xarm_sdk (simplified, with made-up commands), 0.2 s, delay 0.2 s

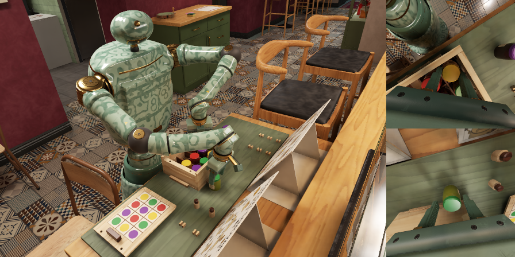R 565 -90 74, -21 0 -98, 0 -100 0, 58. L 366 66 84, -15 14 -98, 70 71 0, 41. Base. Camera 1014 -724 813, -55 63 -55, 78 62 -7
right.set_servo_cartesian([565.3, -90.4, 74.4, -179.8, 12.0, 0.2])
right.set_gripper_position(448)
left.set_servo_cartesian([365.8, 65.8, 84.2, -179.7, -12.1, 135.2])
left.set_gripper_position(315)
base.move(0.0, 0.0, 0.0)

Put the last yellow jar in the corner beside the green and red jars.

right.set_servo_cartesian([565.8, -90.5, 73.6, -179.8, 11.9, 0.2])
right.set_gripper_position(139)
left.set_servo_cartesian([365.8, 65.1, 81.0, -179.8, -12.0, 135.2])
left.set_gripper_position(431)
base.move(-0.1, -0.2, 0.0)
